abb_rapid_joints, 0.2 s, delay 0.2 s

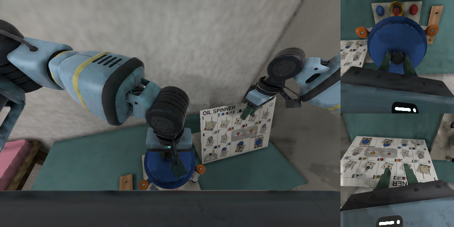R joints 107 60 -83 107 92 -97 18, 457 -319 289, 0 0 -100, -50 87 0, 38. L joints 125 13 -101 123 101 -75 106, 295 2 272, 0 0 -100, 1 100 0, 31. Torso joints 476. Base. Camera 144 0 636, 67 0 -74, 0 -100 0
T_ROB_R: MoveAbsJ [106.9,59.7,-83.0,107.5,92.0,-96.7,18.0], vmax, fine, tool0;
T_ROB_R: g_MoveTo 38.2;
T_ROB_L: MoveAbsJ [124.7,12.8,-100.7,122.8,101.3,-75.1,106.0], vmax, fine, tool0;
T_ROB_L: g_MoveTo 30.8;
Set_torso [476.2];
Set_base [0.0,0.0,0.0];

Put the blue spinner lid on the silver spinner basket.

T_ROB_L: MoveAbsJ [124.4,12.8,-101.0,122.8,100.9,-75.0,106.1], vmax, fine, tool0;
T_ROB_L: g_MoveTo 0.5;
